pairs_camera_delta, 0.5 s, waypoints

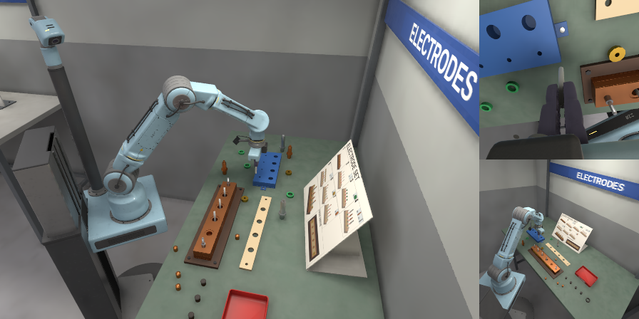R 72 11 1302, 2 82 57, -22 56 -80, 5. Base. Camera 1734, -1 -83 -56

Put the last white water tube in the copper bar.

position x=-87 y=+56 z=-147 rotation rx=-0.1 ry=-0.1 rz=+0.2 grip=-5 | base forward=+0 left=+0 turn_left=+0.0
